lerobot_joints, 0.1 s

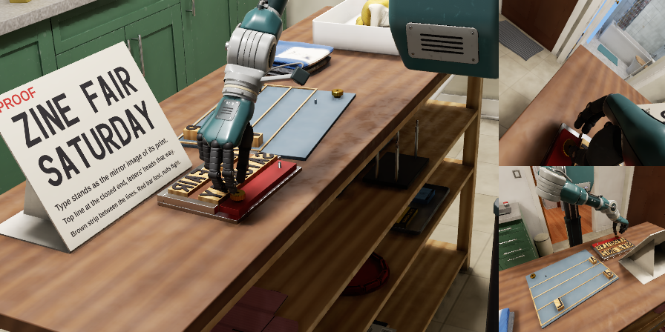R joints 89 15 -118 110 67 -27 17, 362 155 63, 0 0 -100, 2 100 0, 25, tips 15 27 124, 24 67 125, 6 67 125, -10 40 66, -21 39 59. Torso joints 778. Base. Camera -291 1236 664, 45 -79 -41, -88 -48 -5
{"j1.pos": 89.1, "j2.pos": 14.7, "j3.pos": -118.2, "j4.pos": 109.8, "j5.pos": 67.3, "j6.pos": -27.3, "j7.pos": 17.3, "grip.pos": 26, "thumb_x.pos": 14.7, "thumb_y.pos": 27.0, "thumb_z.pos": 124.1, "index_x.pos": 23.6, "index_y.pos": 66.7, "index_z.pos": 125.0, "middle_x.pos": 6.2, "middle_y.pos": 66.6, "middle_z.pos": 124.9, "ring_x.pos": -10.0, "ring_y.pos": 40.1, "ring_z.pos": 65.8, "little_x.pos": -21.1, "little_y.pos": 39.1, "little_z.pos": 59.5, "t1.pos": 777.8, "forward.pos": 0.0, "left.pos": 0.0, "turn_left.pos": 0.0}

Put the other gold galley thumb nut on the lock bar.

{"j1.pos": 89.6, "j2.pos": 15.1, "j3.pos": -118.2, "j4.pos": 110.3, "j5.pos": 67.8, "j6.pos": -27.4, "j7.pos": 17.0, "grip.pos": 39, "thumb_x.pos": 14.7, "thumb_y.pos": 20.0, "thumb_z.pos": 124.1, "index_x.pos": 23.6, "index_y.pos": 73.7, "index_z.pos": 125.0, "middle_x.pos": 6.2, "middle_y.pos": 73.6, "middle_z.pos": 124.9, "ring_x.pos": -10.0, "ring_y.pos": 40.1, "ring_z.pos": 65.9, "little_x.pos": -20.9, "little_y.pos": 39.1, "little_z.pos": 59.6, "t1.pos": 777.8, "forward.pos": 0.0, "left.pos": 0.0, "turn_left.pos": 0.0}
